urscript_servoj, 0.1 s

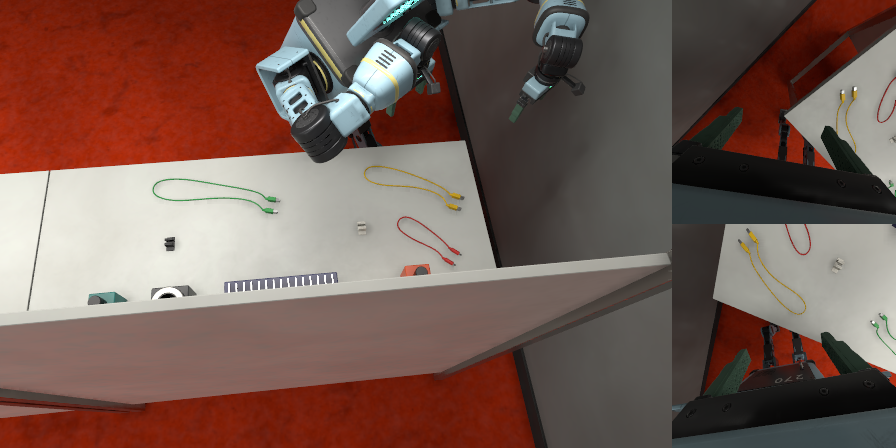R joints 150 28 -78 116 -50 100 -85, 304 -79 344, 1 0 -100, 1 -100 0, 99. L joints 145 39 -102 92 -67 97 -128, 512 216 273, 0 0 -100, 0 -100 0, 110. Torso joints 418. Base. Camera 753 -756 1341, -28 28 -92, 67 75 3
servoj([2.6197, 0.4800, -1.3552, 2.0268, -0.8653, 1.7379, -1.4820]) # right
rq_move(25) # right
servoj([2.5338, 0.6800, -1.7755, 1.6076, -1.1666, 1.6858, -2.2306]) # left
rq_move(0) # left
set_torso([0.418])
set_base([0.000, 0.000, 0.0000])

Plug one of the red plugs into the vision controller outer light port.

servoj([2.5517, 0.5128, -1.4049, 2.0243, -0.9781, 1.7251, -1.5792]) # right
rq_move(44) # right
servoj([2.5349, 0.6802, -1.7750, 1.6078, -1.1661, 1.6866, -2.2303]) # left
